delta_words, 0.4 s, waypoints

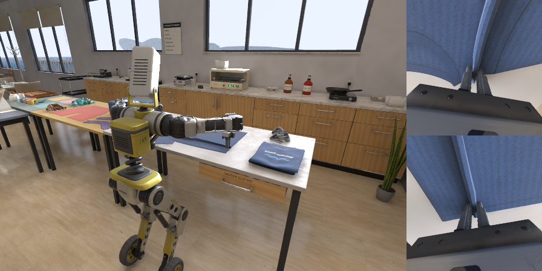R 178 614 1330, 0 100 1, 50 -1 87, 13. L -361 614 1638, 0 100 1, -50 0 -87, 12. Base. Camera 1448, 0 37 93, 100 -1 0

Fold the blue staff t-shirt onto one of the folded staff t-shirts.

R down 3 near 1 close 5 L left 1 down 3 close 4
